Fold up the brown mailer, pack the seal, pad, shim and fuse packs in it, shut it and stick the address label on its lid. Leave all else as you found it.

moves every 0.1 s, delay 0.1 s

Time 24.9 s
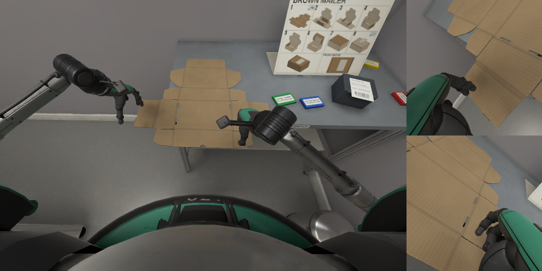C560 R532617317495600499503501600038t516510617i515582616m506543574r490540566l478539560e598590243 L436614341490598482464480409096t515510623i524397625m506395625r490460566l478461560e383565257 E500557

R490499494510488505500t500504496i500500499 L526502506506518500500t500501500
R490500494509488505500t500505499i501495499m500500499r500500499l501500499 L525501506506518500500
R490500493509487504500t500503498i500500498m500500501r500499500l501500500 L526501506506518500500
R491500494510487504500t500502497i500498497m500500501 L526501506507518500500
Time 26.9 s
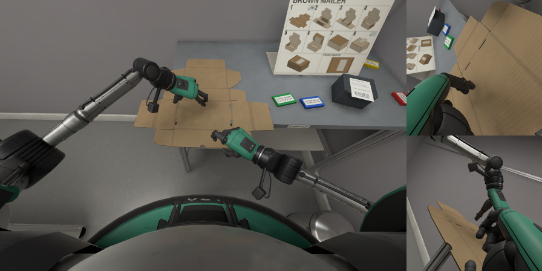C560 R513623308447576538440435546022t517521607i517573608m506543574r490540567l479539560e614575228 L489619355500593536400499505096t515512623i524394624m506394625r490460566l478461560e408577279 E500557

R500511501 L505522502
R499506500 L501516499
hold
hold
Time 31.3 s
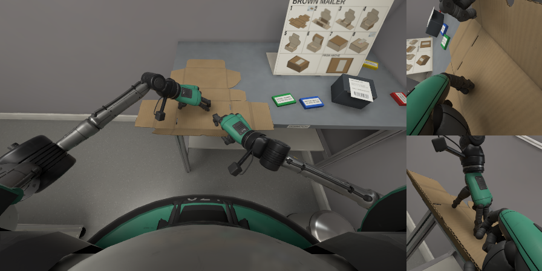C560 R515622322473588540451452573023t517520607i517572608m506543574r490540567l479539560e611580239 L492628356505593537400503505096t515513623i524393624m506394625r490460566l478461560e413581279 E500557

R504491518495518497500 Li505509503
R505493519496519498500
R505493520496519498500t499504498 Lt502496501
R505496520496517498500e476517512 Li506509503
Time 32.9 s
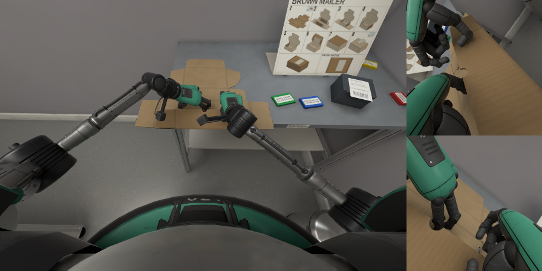C560 R520622347498594534497466594019t515523604i517572608m506543574r490540567l479539560e586596253 L492629357505593537400503504096t514512622i523394624m506394625r490460566l478461560e413581280 E500557

R502508506t501499503 L499517499i506512504
Rt501499504 Li507512503
hold
Lt504496501
Rt502499504
Li507513504
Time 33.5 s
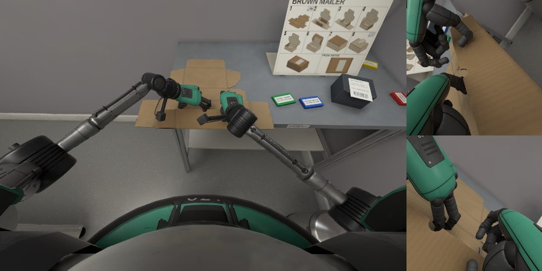C560 R520622348498594534497466594020t515523605i517572608m506543574r490540567l479539560e586596253 L492628357505593538400504504096t515512622i523393624m506394625r490460566l478461560e413581280 E500557

Rt502499505
hold
Rt503499505 Li507514504
hold
Lt504496501
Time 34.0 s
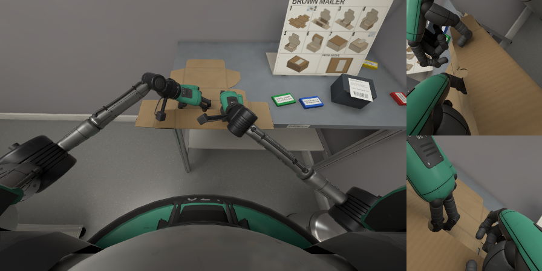C560 R520622348498594534497466594021t516522606i517572608m506543574r490540567l479539560e586596253 L492628357505593538400503504096t515512622i523394624m506394625r490460566l478461560e413581280 E500557

hold
hold
hold
Lt505496501i508514504
hold
hold
Rt503499503 L498518499
hold
Rt503500503
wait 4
Rt503500503
hold
hold
hold
Lt504496501
Li507514503
hold
hold
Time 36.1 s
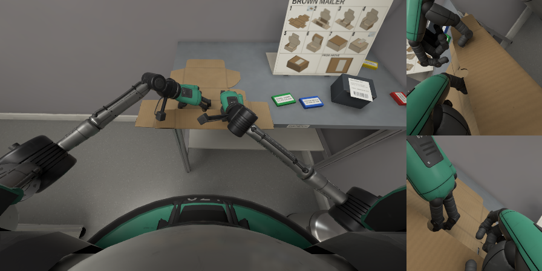C560 R520622348498594534497466594021t517522606i517572608m506543574r490540567l479539560e586596253 L492628357505593538400504504096t515512622i524394624m506394625r490460566l478461560e413581280 E500557

hold
hold
Rt503500502 Li506516504
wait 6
Li506517505
hold
hold
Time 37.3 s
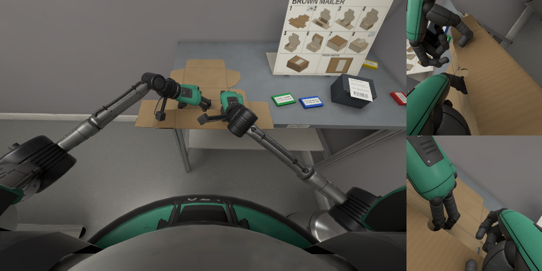C560 R520622348498594534497466594021t517522605i517572608m506543574r490540567l479539560e586596253 L492628357505593538400504504096t515512622i524394624m506394625r490460566l478461560e413581280 E500557

hold
Rt502500503
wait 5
Li506517504
hold
hold
hold
hold
R500514508
R500518510
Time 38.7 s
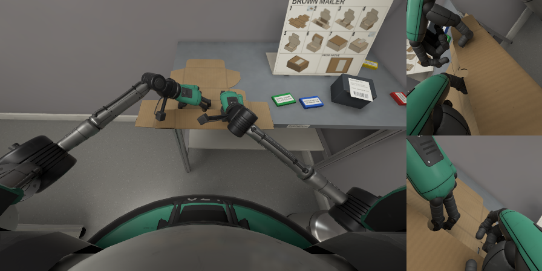C560 R520622348498594534497466594021t517522605i517572608m506543574r490540567l479539560e586596253 L492628357505593538400504504096t515512622i524394624m506394625r490460566l478461560e413581280 E500557

R501517509
Li506518504
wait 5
Rt503499504
R501514508
Rt503498504
hold
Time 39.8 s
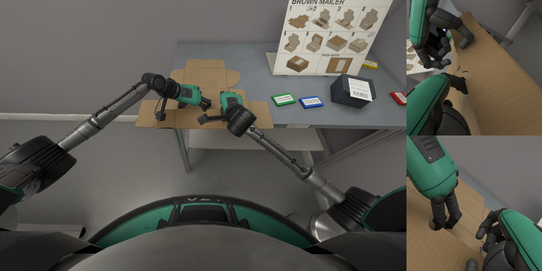C560 R520623349498594534497466594020t516523604i517572608m506543574r490540567l479539560e586596254 L492628358505592538400504504096t515512622i524394624m506394625r490460566l478461560e413581280 E500557

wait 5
Rt504497505
hold
hold
R501510503
R501505497500499499500t503497505 Li507517504
R500500489501499499500t503496505
R499495480502499499500t502495504 Li506516504
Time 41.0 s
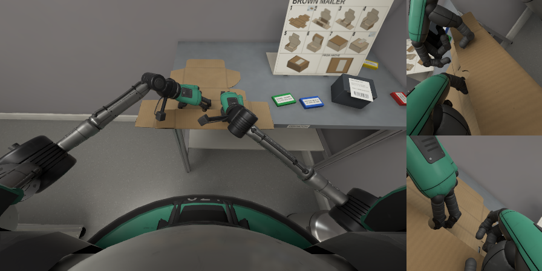C560 R521622347499594534496466594020t518523607i517572608m506543574r490540567l479539560e586596252 L492628357505593537400504504096t516512622i524394624m506394625r490460566l478461560e413581279 E500557

R499494477502496500500e515496487 L498518498
R498495480502491500500t499499500 L498517498
R497498483501488500500t498501499
R497499483501487500500t498503498
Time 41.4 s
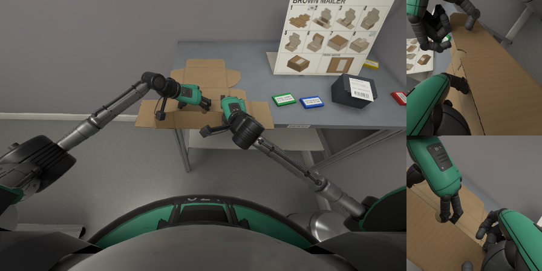C560 R520619338496593537489462592024t519519609i517572608m506544574r490540567l479539560e592594247 L492628357505593537400504504096t516512622i525394624m506394625r490460566l478461560e413581279 E500557

R496498481501485500500t498502498
R496495480501483501500t499502498
R502488493499484500500
R510481513497487499500 Li505516504
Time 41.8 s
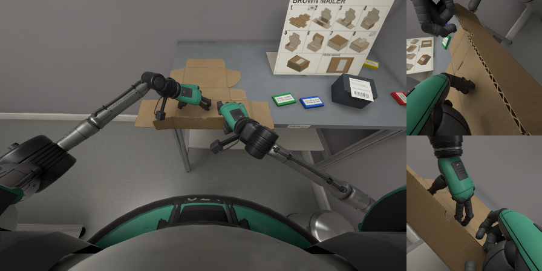C560 R518617329488592537470461587021t517522607i517572608m506543574r490540567l479539560e601588244 L492628357505593537400504504096t516512622i525394624m506394625r490460566l478461560e412581279 E500557

R517483532496486497500
R522492542495484496500
R525499546495483496500 Li504516504
R526504547495483497500
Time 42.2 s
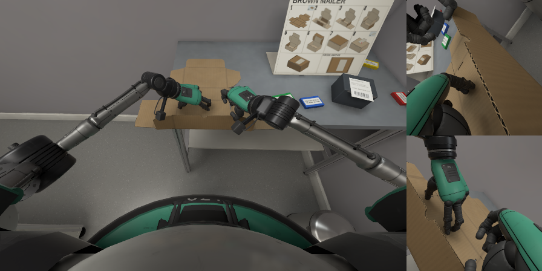C560 R525611341486595529450468581021t517522606i517572608m506543574r490540567l479539560e610576254 L492628357505593537400504504096t516512622i525394624m506394625r490460566l478461560e413581279 E500557

R526509547495483497500
R526514547495483496500
R524518545495483496500
R523521544496483496500
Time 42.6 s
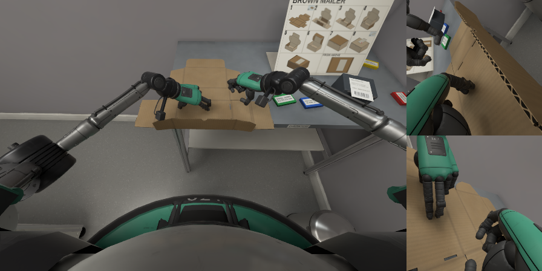C560 R536616359486597518431477568021t517522606i517572608m506543574r490540567l479539560e611566267 L492628357505593537400504505096t516512622i524394624m506394625r490460566l478461560e412581279 E500557

R522522542496483496500
R522522541496484496500
R518527534496487497500
R513537525498491498500
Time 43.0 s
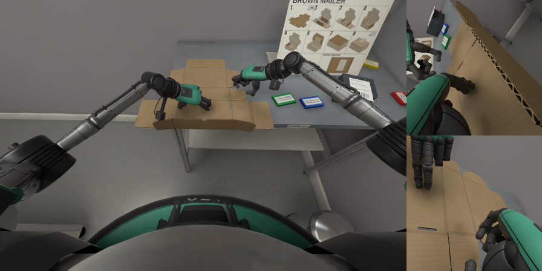C560 R545624375487599509416484551021t517522606i517572608m506543574r490540567l479539560e598567281 L492628357505593537400504505096t516512622i524394624m506394625r490460566l478461560e412581279 E500557

R508534515499495498500
hold
R503506503
Rt499499501
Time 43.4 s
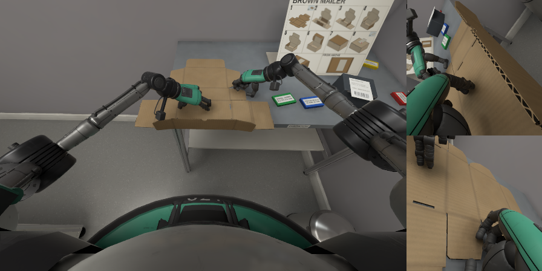C560 R547633380488599506412486546020t517523605i517572608m506543574r490540567l479539560e585568290 L492628357505593537400504505096t516512622i524394624m506394625r490460566l478461560e413581279 E500557

hold
Rt499498502
R502506501500500500500
Rt499498502 Li504515504
Rt499497502
hold
Lt503496501
Rt499497502
Li505516504
hold
Rt499497502
Rt498497502
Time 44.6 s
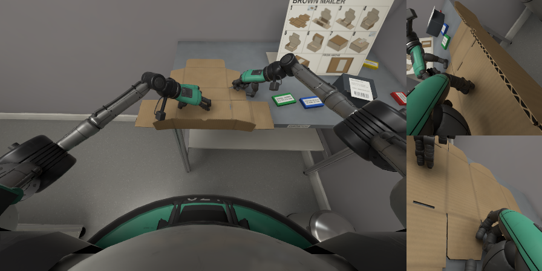C560 R547633380488599506412486545021t517522606i517572608m506543574r490540567l479539560e585568290 L492628357505593537400504505096t515512622i523394624m506394625r490460566l478461560e413581279 E500557

hold
Rt498496502
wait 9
Li506516504
hold
hold
hold
hold
hold
hold
hold
Rt499497501
R504506501
R504505499
R504504497500500500500
hold
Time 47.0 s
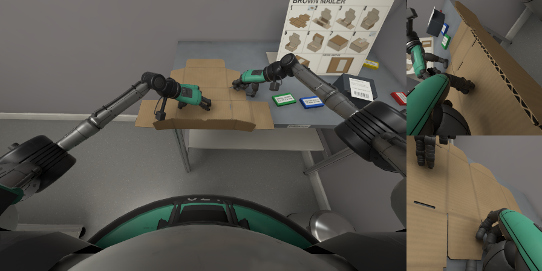C560 R547633380488599506412487545021t516522606i517572608m506543574r490540567l479539560e586568289 L492628357505593537400504504096t516512622i524394624m506394625r490460566l478461560e413581279 E500557

hold
Rt501498500
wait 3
R500504501t502497501
R498504501
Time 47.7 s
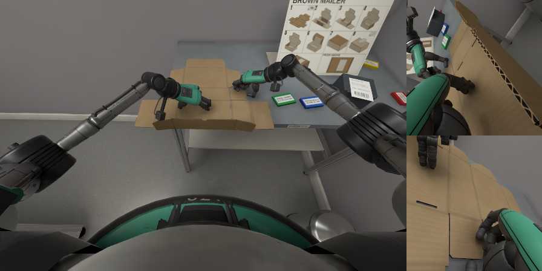C560 R547633379488599507412486545022t516521606i517572608m506543574r490540567l479539560e587569288 L492628357505593537400504504096t516512622i524394624m506394625r490460566l478461560e413581279 E500557

R496505501
R495505501
R501501502
hold
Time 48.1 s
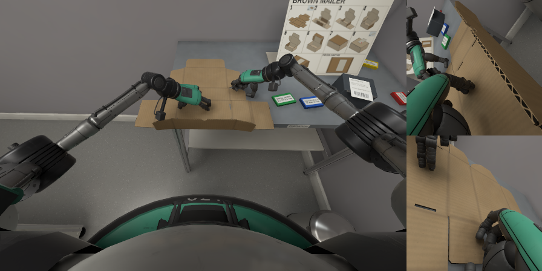C560 R546633379488599507412487545025t516518607i517572608m506543574r490540567l479539560e586569289 L492628357505593537400504504096t516512622i524394624m506394625r490460566l478461560e412581279 E500557

R503502502t501500500
Rt500503500
Rt500504500
Rt499504500
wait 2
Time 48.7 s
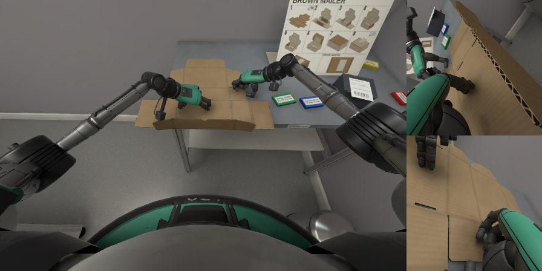C560 R547633379488599507412486545022t517521607i517572608m506543574r490540567l479539560e586569289 L492628357505593537400504504096t516512622i524394624m506394625r490460566l478461560e412581279 E500557

Rt500502499
hold
hold
Rt500502500
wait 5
Rt501502500
hold
Rt501502499 Li505516504
hold
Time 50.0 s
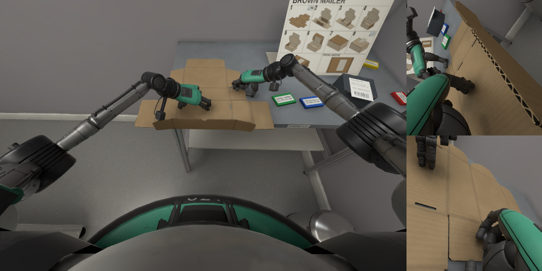C560 R547633379488599507412486545021t516522606i517572608m506543574r490540567l479539560e586569289 L492628357505593537400504504096t516512622i524394624m506394625r490460566l478461560e412581279 E500557

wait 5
Rt502501500
hold
hold
hold
hold
R497501501
R494501501
R492502501
R500501502
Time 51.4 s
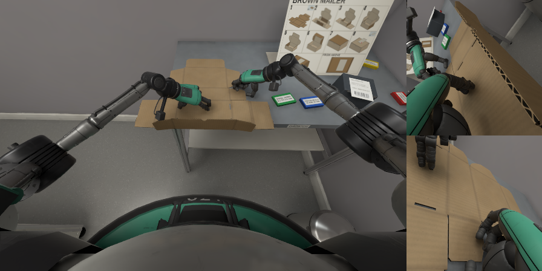C560 R546632379488599507412487546022t516521607i517572608m506543574r490540567l479539560e586569289 L492628357505593537400504505096t516512622i524394624m506394625r490460566l478461560e412581279 E500557

Rt502503499
R501502502
hold
hold
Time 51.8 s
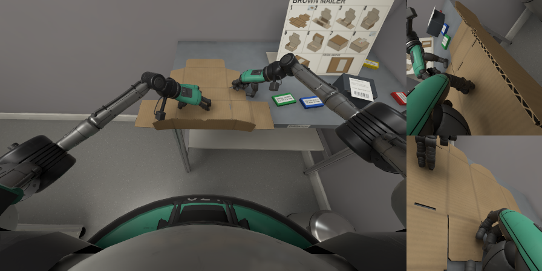C560 R547632379488599507412486545021t517521607i517572608m506543574r490540567l479539560e586569289 L492628357505593537400504505096t516512622i524394624m506394625r490460566l478461560e412581279 E500557

Rt501503499
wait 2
R497502500
R496501500500500501500
R496496500501500503500
R496491500502500505500
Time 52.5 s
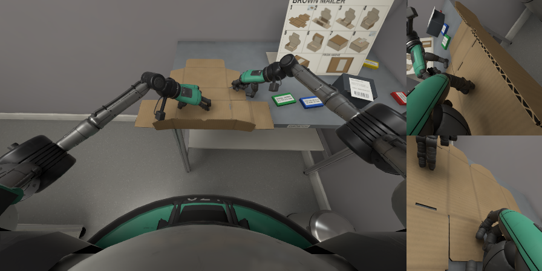C560 R546632379487599507412486545021t516522606i517572608m506543574r490540567l479539560e586569288 L492628357505593537400504505096t516512622i524394624m506394625r490460566l478461560e412581279 E500557

R496487500503500507500
R494484501504500509500t503503499
R492482501505500511500
R488480501506500512500t504503499
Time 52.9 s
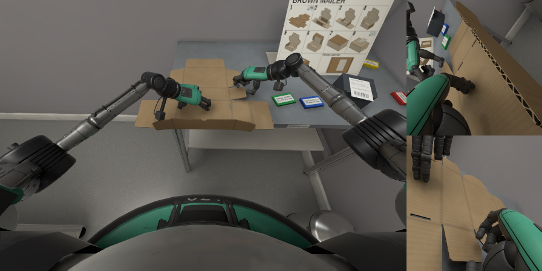C560 R545626379477597512414474544021t515521606i517572608m506543574r490540567l479539560e590570286 L492628357505593537400504505096t516512622i524394624m506394625r490460566l478461560e412581279 E500557

R484480501505500510500
R479481501503500507500t504503500
R474484501501500504500
R469488502 Li504515504
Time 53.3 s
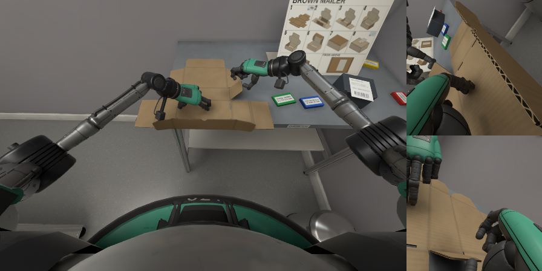C560 R538617379466592518418461542019t518524605i517572608m506543574r490540567l479539560e592572283 L492628357505593537400504505096t516512622i524394624m506394625r490460566l478461560e412581279 E500557

R465497503499500499500t502500502e491498507
R464507503t501499502e487500509
R467517502499500498500t500497503
R472522503t499496502
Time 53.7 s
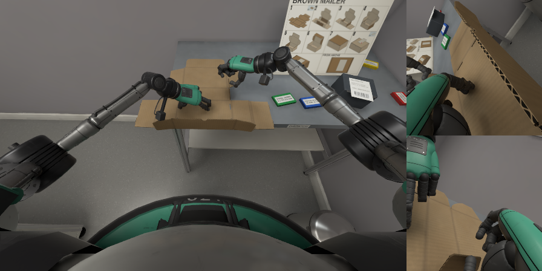C560 R524616380467593517418462542018t519525606i517572608m506543574r490540567l479539560e589571286 L492628357505593537400504505096t516512622i523394624m506394625r490460566l478461560e413581279 E500557

R475522503499500499500t499497501
R478523502499500498500t499498501
R482524502499500498500t499498501
R488521502t499499500
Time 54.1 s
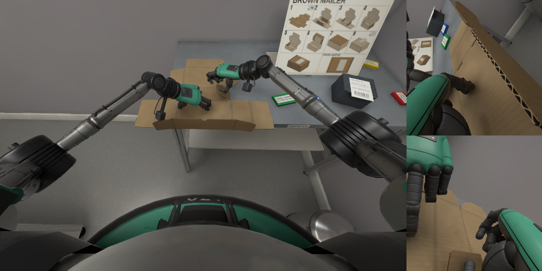C560 R514624380469594516417465542021t518522607i517572608m506543574r490540567l479539560e581574288 L492628357505593537400503505096t516512622i523394624m506394625r490460566l478461560e412581279 E500557

R501502502t499500500 Li505516504
R514481501501500501500t499500499
R527470501501500502500
R533474501501499502500t500503499i500497500
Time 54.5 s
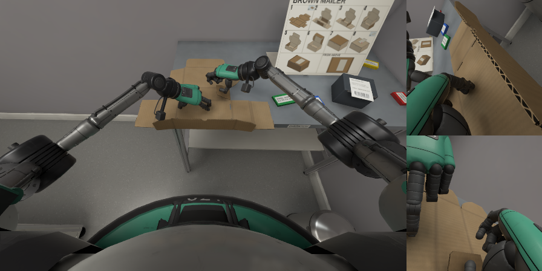C560 R516622380469593517417464542022t517521607i517572608m506543574r490540567l479539560e580574288 L492628356505593537400504505096t516512622i524394624m506394625r490460566l478461560e413581279 E500557

R526485502502496497500t500505500i500495500
R514498503502492492500i500495500e503488507
R507504503502489489500i501495500
R508506504502489488500t501502500i501495500
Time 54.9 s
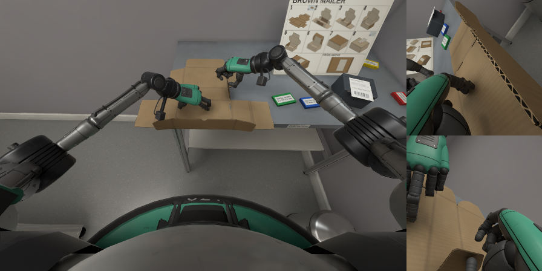C560 R525617380473595517412469535015t517526607i517567608m506543574r490540567l479539560e586571287 L492628357505593537400504505096t516512622i524394624m506394625r490460566l478461560e412581279 E500557

R508506503502489488500t501502500i501495500
R508505503502489488500t500503500i500495500
R507505503502489488500t500504500i500495500
R507506503502489488500t500504500i500495500
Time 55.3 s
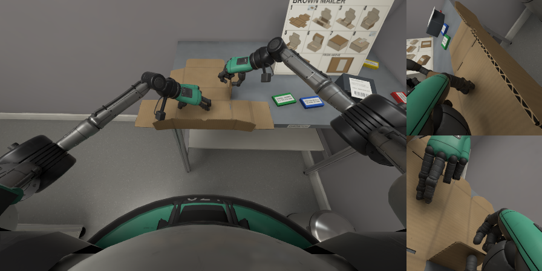C560 R529619380485597517404482521010t517528607i518561608m506543574r490540567l479539560e583566292 L492628357505593537400504505096t516512622i524394624m506394625r490460566l478461560e412581279 E500557

R507506503502490488500t500504500i500495500
R507506503502490489500t500504500i501495500
R505504503501493493500t500504500i501495500
Rt500504499i500495499
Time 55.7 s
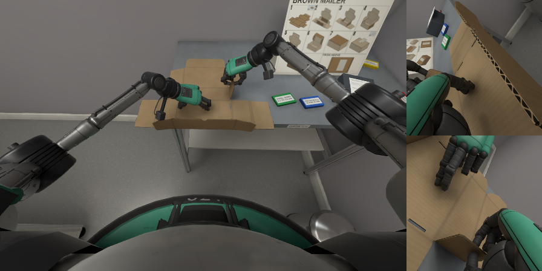C560 R533621381500598519400499504001t517534607i519555608m506543574r490540567l479539560e580563295 L492628357505593537400504505096t516512622i524394624m506394625r490460566l478461560e412581279 E500557

R500501502500500499500t500501498i500498498r500500499l500500499
Rt501507495i501494495m500500498r500500497l500500498
Rt502514491i503488491m500500497l501500497 Li506516504
Rt503519488i504485488m500500497r500500497
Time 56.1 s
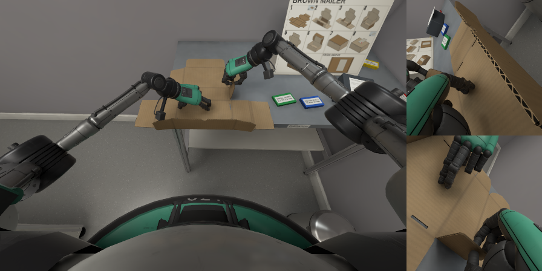C560 R533621381501598519400501503000t517536605i519551606m506544573r490540565l478539558e579562296 L492628356505593537400504505096t516512622i524394624m506394625r490460566l478461560e412581279 E500557

Rm500500497r500500497l501501497
R501501502t503520488i504483488m500500497r500500497 Li505517504
R501502502m500500497r500500497l500500498
R501503503m500500497r500500497l500500498
Rm500500497l500500498
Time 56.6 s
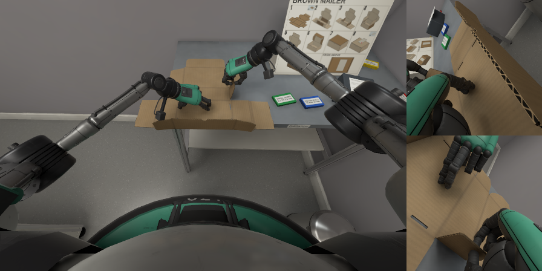C560 R533621381501598519400500503000t518536606i520550606m506545570r490540561l479540555e579562296 L492628357505593537400504505096t516512622i524394624m506394625r490460566l478461560e412581279 E500557

Rm500500497r500501497l500501498
hold
Rm500500497l500501498
Rr499501499
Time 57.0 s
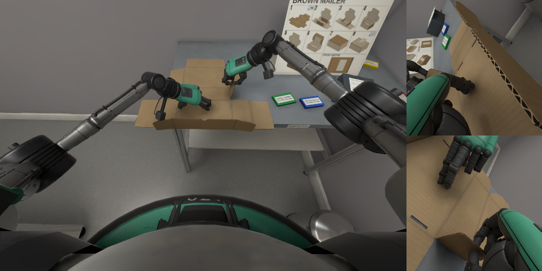C560 R533621381501598519400500503000t518536606i520550606m506545566r491541557l479541552e579562296 L492628357505593537400504504096t516512622i524394624m506394625r490460566l478461560e413581279 E500557

hold
Rm500500498r499501499l500501500
hold
Li505516504
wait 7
Li505515504
hold
hold
hold
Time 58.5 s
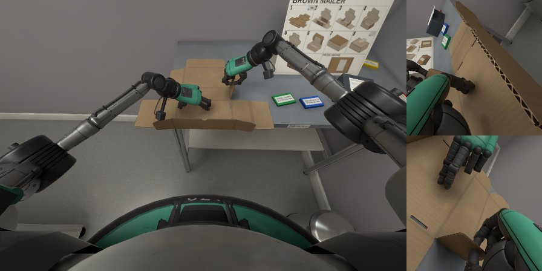C560 R533621381501598519400500503000t518536606i520550606m507545563r490542556l478542551e579562296 L492628357505593537400504504096t516512622i524394624m506394625r490460566l478461560e413581279 E500557

Li505516504
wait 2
R502498495500501500500
R502493487500502500500
R502492480499503500500
R501494477499503500500
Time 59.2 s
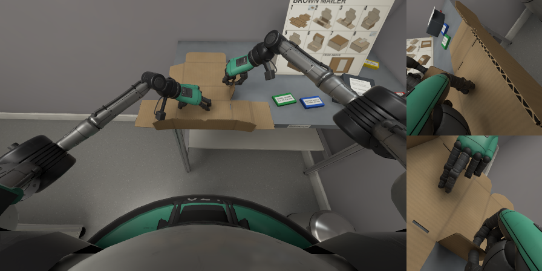C560 R533619377501598520400500505000t518537606i519551607m507545563r490542556l478542551e583563293 L492628356505593537400504505096t516512622i525393624m506394625r490460566l478461560e413581279 E500557

R500496475499503500500i504482485r500501500e526500484 Lt503496501
R499499474e524500484 L497516500i502517504
R498504474498502500500e520502485 Li501517504
R498510475498502500500
